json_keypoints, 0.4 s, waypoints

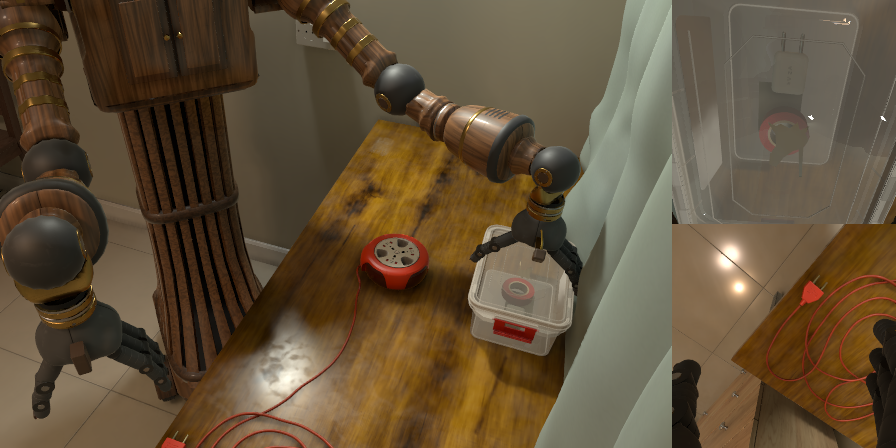R 698 -237 225, 0 0 -100, 0 100 0, 126, tips 0 -75 145, 23 74 147, 0 74 147, -23 74 147. L 651 504 101, 1 1 -100, -70 -72 -1, 126, tips 0 97 130, 23 -92 135, 0 -93 135, -23 -92 134. Camera 1213 -139 852, -71 31 -63, 40 92 0
{"right": {"points": [697.5, -237.1, 345.2, 697.7, -310.1, 225.2, 697.7, -164.0, 225.2], "thumb": [0.0, -75.3, 145.1], "index": [23.0, 73.6, 146.7], "middle": [0.0, 73.6, 146.7], "ring": [-23.0, 73.6, 146.7]}, "left": {"points": [649.2, 503.8, 220.8, 599.6, 452.2, 99.9, 701.7, 556.6, 101.7], "thumb": [0.0, 96.9, 129.9], "index": [23.0, -92.5, 134.5], "middle": [0.0, -92.5, 134.5], "ring": [-23.0, -92.4, 134.3]}}

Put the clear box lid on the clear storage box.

{"right": {"points": [699.6, -236.6, 305.9, 699.5, -309.7, 185.9, 699.5, -163.6, 185.9]}, "left": {"points": [649.6, 500.9, 213.0, 599.2, 449.6, 92.3, 701.0, 554.3, 93.7], "thumb": [0.0, 70.6, 144.1], "index": [23.0, -80.2, 141.2], "middle": [0.0, -80.2, 141.2], "ring": [-23.0, -79.8, 141.1]}}
